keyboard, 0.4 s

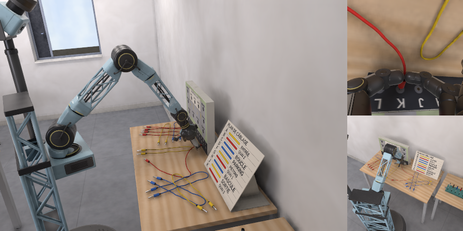R 83 852 1591, 34 91 22, -35 -10 93, 0, tips 0 -14 157, 30 113 166, 0 9 158, -30 112 167. Base. Camera 888, -3 37 93, 100 7 0

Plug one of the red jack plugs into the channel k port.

> d18 r1 w3 thumb 0 -1 1 middle 0 2 1
